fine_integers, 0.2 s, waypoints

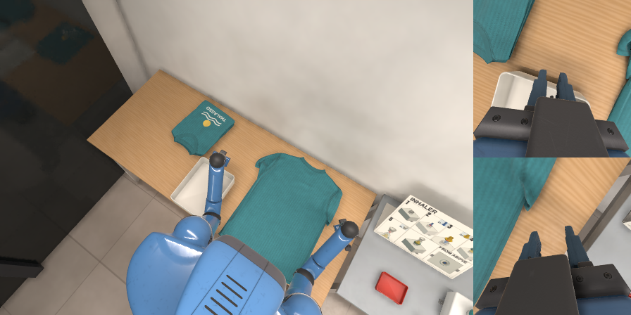R 575 -288 919, 28 -4 -96, 68 -70 23, 42. L 523 442 972, 41 22 -88, 18 -97 -16, 20. Base. Camera 42 -5 2388, 34 25 -91, 58 -81 0
57512,-28846,91934,27383,11459,3669,4165,52287,44159,97185,-28623,-2147,-6548,1963,0,0,0

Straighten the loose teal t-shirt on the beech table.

58007,-27790,90954,26683,13462,3255,4165,52288,44161,97182,-28624,-2147,-6547,1963,6,7,0
